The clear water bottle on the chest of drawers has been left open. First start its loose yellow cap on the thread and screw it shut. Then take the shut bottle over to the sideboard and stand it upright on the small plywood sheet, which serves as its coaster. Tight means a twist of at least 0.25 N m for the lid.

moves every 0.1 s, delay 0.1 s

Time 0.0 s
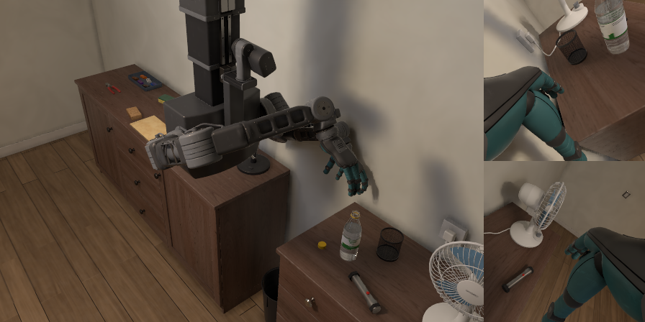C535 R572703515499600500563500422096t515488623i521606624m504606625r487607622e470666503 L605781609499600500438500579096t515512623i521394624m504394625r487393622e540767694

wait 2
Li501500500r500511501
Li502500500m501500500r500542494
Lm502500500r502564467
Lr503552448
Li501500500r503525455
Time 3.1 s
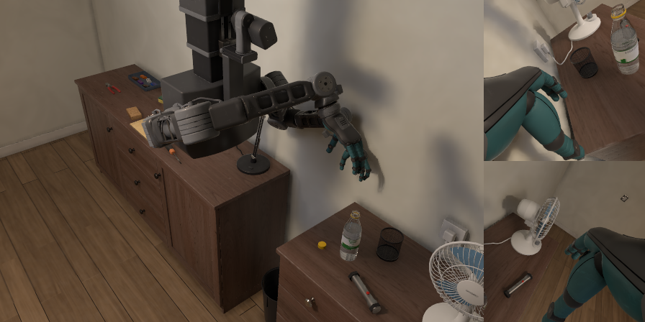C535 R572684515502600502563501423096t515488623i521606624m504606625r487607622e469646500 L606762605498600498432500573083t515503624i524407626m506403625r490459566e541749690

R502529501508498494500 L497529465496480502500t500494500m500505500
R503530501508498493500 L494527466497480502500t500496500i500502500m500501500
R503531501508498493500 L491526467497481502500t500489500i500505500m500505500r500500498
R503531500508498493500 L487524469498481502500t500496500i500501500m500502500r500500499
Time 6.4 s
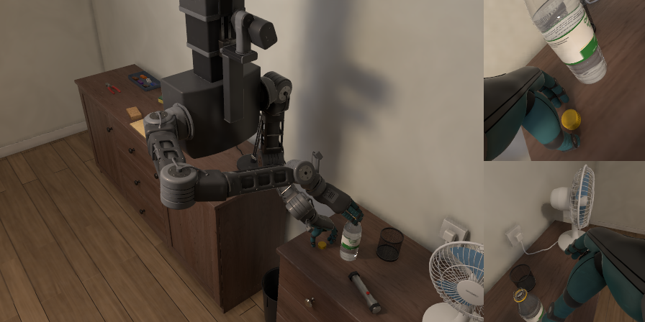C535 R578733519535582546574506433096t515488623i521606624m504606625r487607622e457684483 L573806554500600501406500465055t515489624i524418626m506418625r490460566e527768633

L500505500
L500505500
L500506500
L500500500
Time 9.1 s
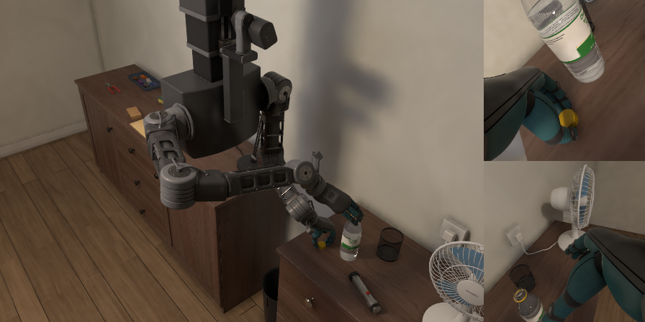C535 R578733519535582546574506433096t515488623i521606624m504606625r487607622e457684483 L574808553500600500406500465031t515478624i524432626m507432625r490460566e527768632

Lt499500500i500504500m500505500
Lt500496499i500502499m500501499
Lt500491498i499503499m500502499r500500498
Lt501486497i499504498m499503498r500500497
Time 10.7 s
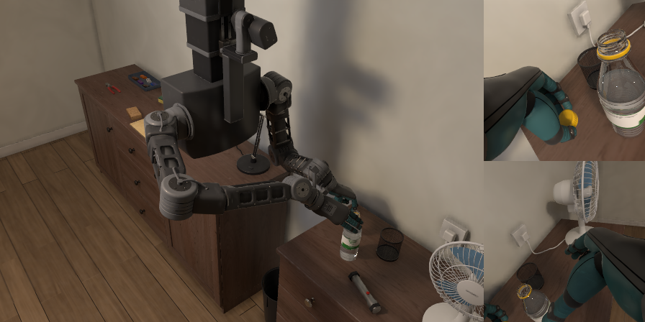C535 R580745521541573555575507434096t515488623i521606624m504606625r487607622e455693483 L595778565509599487401506484025t515475624i524436625m506435625r490458557e540767647

R505545506510499489500 L518457494491511487500e518494514
R505545506510499489500 L512456487493512487500e519495504
R505545506510500488500 L505456477498512490500e523497485
R504544507510500488500 L498460470503512495500e526498465
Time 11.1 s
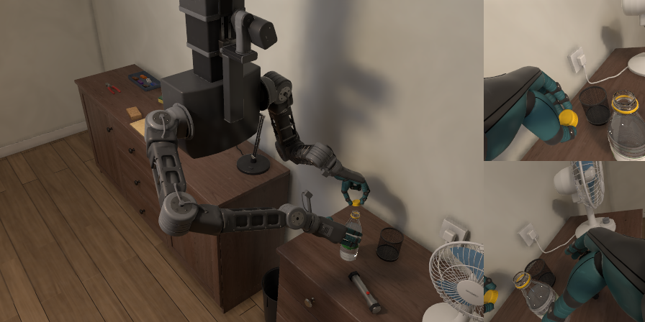C535 R582762524550557565577504437096t515488623i521606624m504606625r487607622e453711486 L602761561522594474403523499025t515475624i524436625m506435625r490458556e548764653

R502543507510501489500e493556527 L493470468509509502500e524496450
R502540507509502490500e494551530 L491481472513507508500
R500534506507502491500 L490490478514505511500
R500525504505502493500 L491495483514504512500
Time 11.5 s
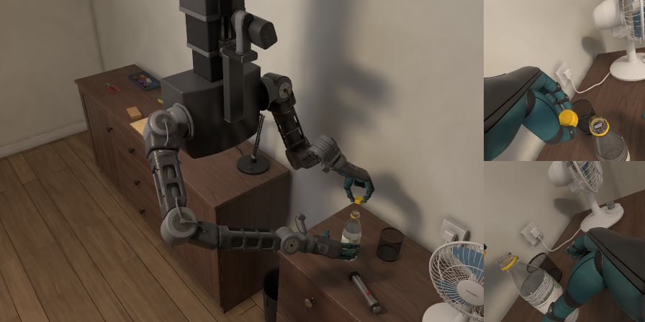C535 R583778528558540571577502436096t515488623i521606624m504606625r487607622e451732496 L599750550515598485402517514025t515475624i524436625m506435625r490458556e558763636

R500513502 L494497487512502511500e497494460
R500505501501501499500 L496498491509501508500e474500460
L497500495505501505500e471503473
Le484502488
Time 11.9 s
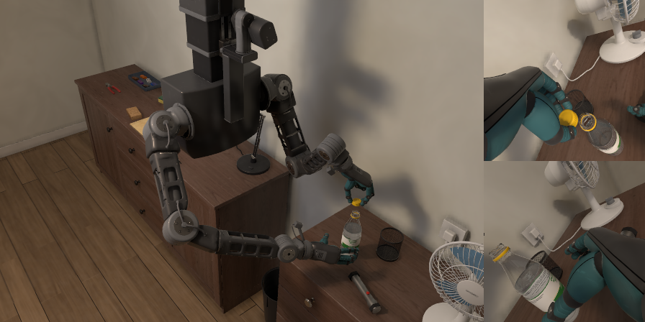C535 R584783529561534571576500435096t515488623i521606624m504606625r487607622e451738501 L596749546501600499402501518025t515475624i524436625m506435625r490458556e556761618

hold
hold
R507502506
R514504513
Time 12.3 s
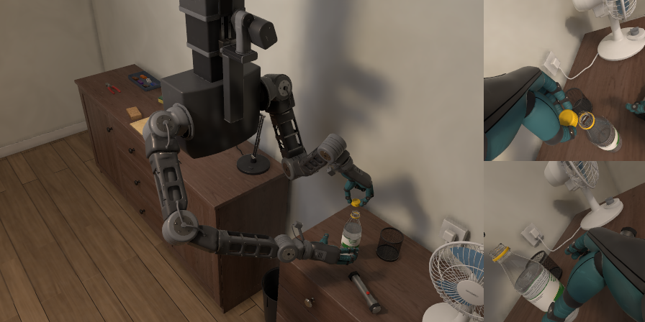C535 R584783529561534571576500435096t515488623i521606624m504606625r487607622e451739501 L596749546500600500402500519025t515475624i524436625m506435625r490458556e552761615

R523505523
R526506527
R525507526
R521506523
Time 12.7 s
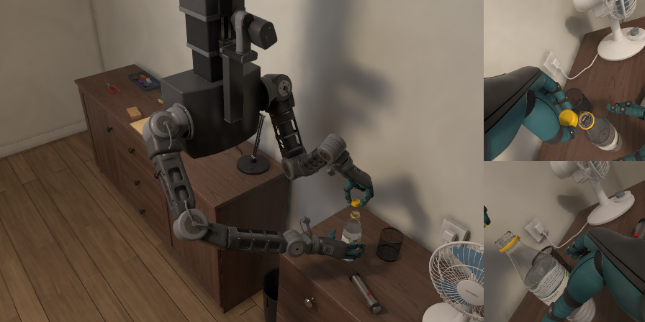C535 R593785538561534572576500435096t515488623i521606624m504606625r487607622e458743507 L596749546500600500402500519025t515475624i524436625m506435625r490458556e552761615

R514504515
R509503510
hold
hold
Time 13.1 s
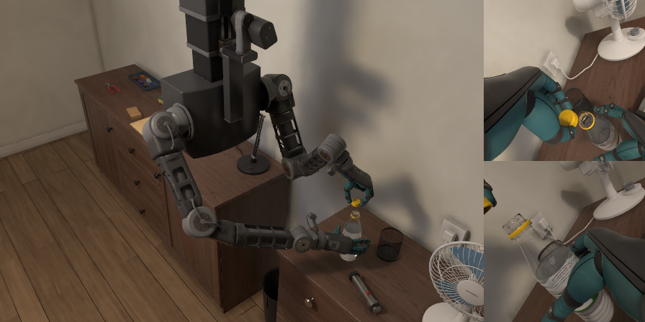C535 R598786544561534571576500435096t515488623i521606624m504606625r487607622e464745514 L596749546500600500402500519025t515475624i524436625m506435625r490458556e552761615

hold
R500500500
Rt500504501i500495501m500495500r500495500
hold
Ri500493501m500495500r500495500
Rt500507500i500494500m500495500r500495500
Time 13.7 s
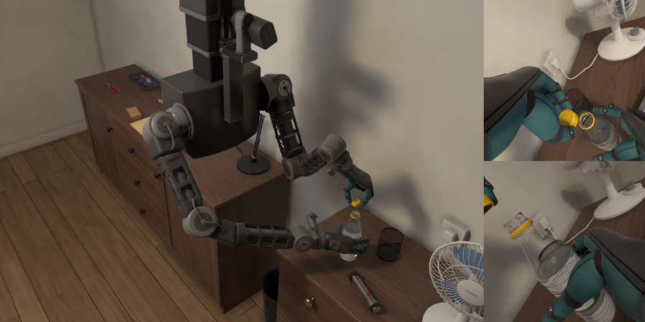C535 R598786544561534571576500435096t515491624i521601625m504603625r488603622e464746514 L596749546500600500402500519025t515475624i524436625m506435625r490458556e552761615

Rt500506500i500495500m500495500r500495500
Rt500505500i500496500m500495500r500495500
Rt500505500i500495500m500495500r500495500
Rt500506500i500495500m500495500r500495500
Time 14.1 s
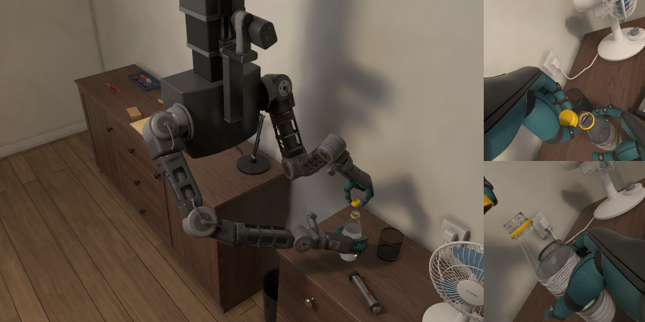C535 R598786544561534571576500435083t515498624i521595625m504597625r488597622e464746514 L596749546500600500402500519025t515475624i524436625m506435625r490458556e552761615

Rt500506500i500496500m500495500r500495500
Rt500506500i500495500m500495500r500495500
Rt500506500i500495500m500495500r500495500
Rt500505500i500495500m500495500r500495500
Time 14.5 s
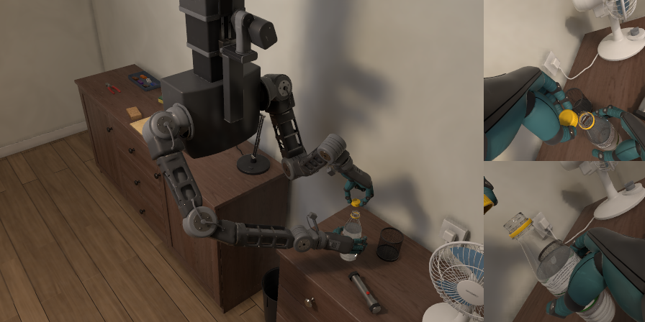C535 R598786544561534571576500435070t515504624i521589625m504591625r488591622e464746514 L596749546500600500402500519025t515475624i524436625m506435625r490458556e552761615

Rt500505500i500495500m500495500r500495500
Rt500505500i500495500m500495500r500495500
Rt500505500i500495500m500495500r500495500
Rt500504500i500495500m500495500r500495500
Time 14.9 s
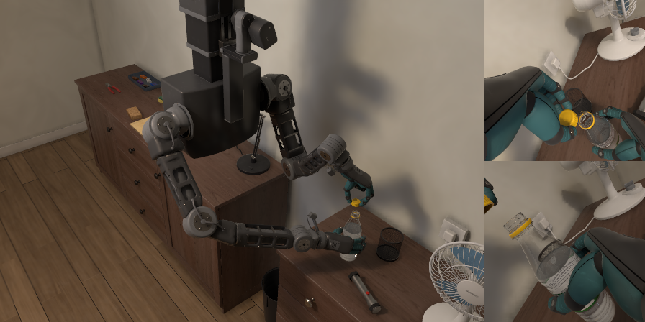C535 R598786544561534571576500435058t515510624i521582625m504585625r488585622e464746514 L596749546500600500402500519025t515475624i524436625m506435625r490458556e552761615

Rt500499500i500495500m500495500r499500500
Ri500495500m500495500r500501500
Rt500509500m500498500r500499500
Rt502528496i500488498m500495499r500497500
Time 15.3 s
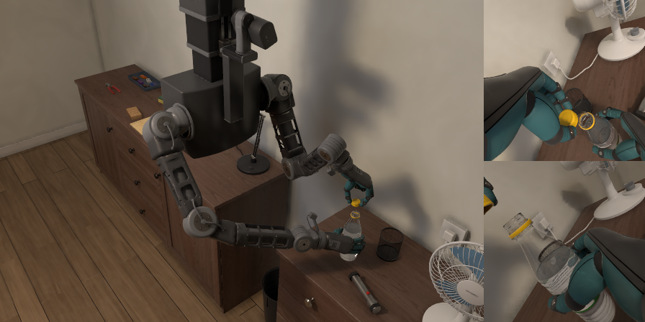C535 R598786544561534571576500435054t515510624i521578626m504580625r487584622e464746514 L596749546500600500402500519025t515475624i524436625m506435625r490458556e552761615

Rt503544488i499480495m500490497r500494499
Rt504545485i499476493m500487496r500493499
Rt504545485i499473493m500484496
Ri500473493r501492499
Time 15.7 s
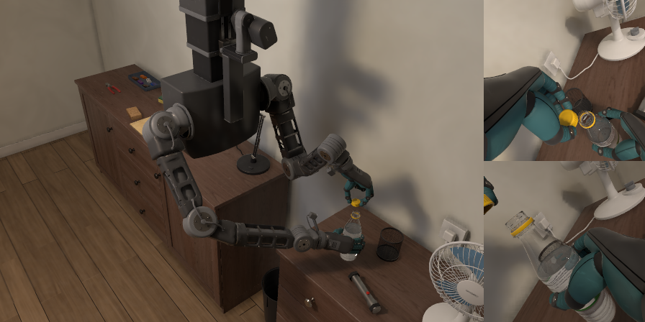C535 R598786544561534571576500435048t516515624i521577625m504580625r487583621e464746515 L596749546500600500402500519025t515475624i524436625m506435625r490458556e552761615

Rt503542485i500472493
Rt503543485
hold
hold
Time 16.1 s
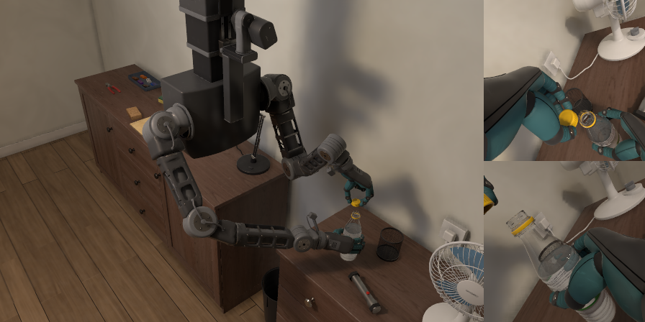C535 R598786544561534571576500435046t516516624i521576625m504579625r488582621e464746515 L596749546500600500402500519025t515475624i524436625m506435625r490458556e552761615

L500503496
L499505491
L499508487
L499509487
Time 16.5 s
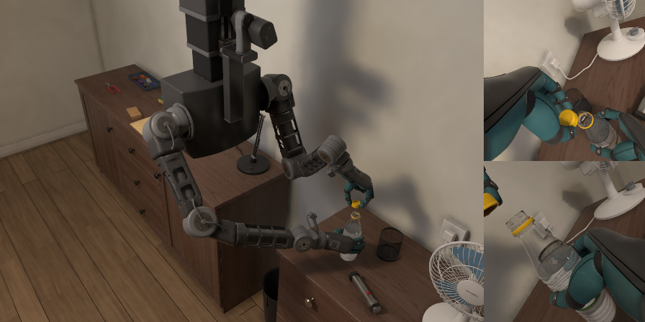C535 R598786544561534571576500435046t516516624i521576625m504579625r488582621e464746515 L596750544500600500402500519025t515475624i524436625m506435625r490458556e552761615

R500500500 L500509491
L500507496
L500505499
hold
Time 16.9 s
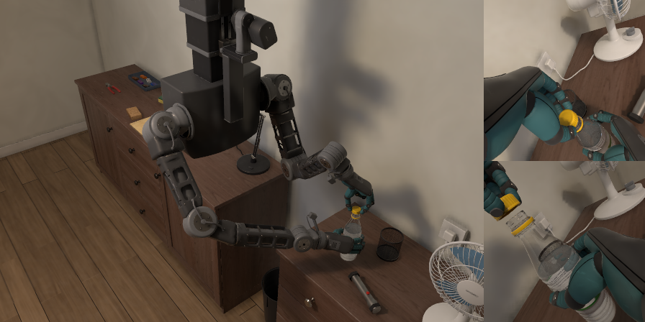C535 R598786544561534571576500435046t516516624i521576625m504579625r488582621e464746515 L596753540500600500402500519025t515475624i524436625m506435625r490458556e551761614

hold
hold
hold
hold
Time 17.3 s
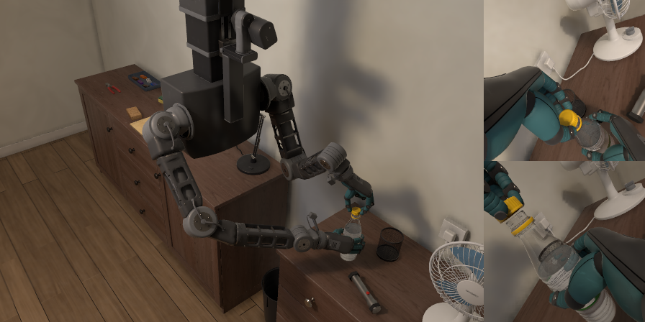C535 R598786544561534571576500435046t516516624i521576625m504579625r488582621e464746515 L596754540500600500402500519025t515475624i524436625m506435625r490458556e551761614

L500502500
L500503500
Rt502543484 L500504500
L500504500
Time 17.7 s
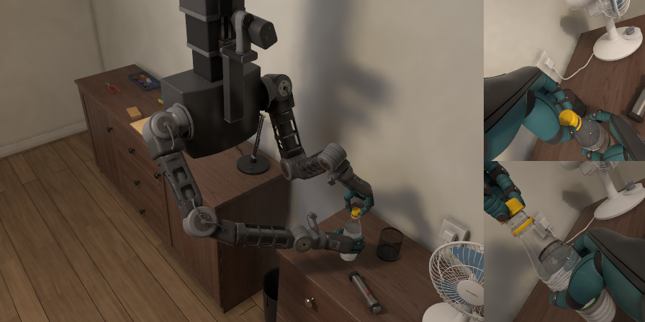C535 R598786544561534571576500435046t516516624i521576625m504579625r488582621e464746515 L596755540500600500402500519025t515475624i524436625m506435625r490458556e551762614

L500505500
L500500500
hold
hold
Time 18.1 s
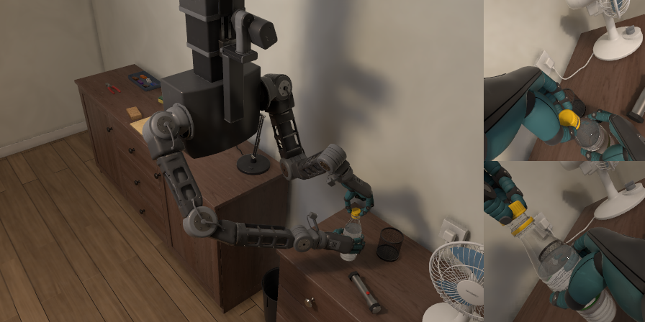C535 R598786544561534571576500435046t516516624i521576625m504579625r488582621e464746515 L596755540501600499402501519025t515476624i524437625m506436624r490458556e550762615

hold
hold
hold
hold
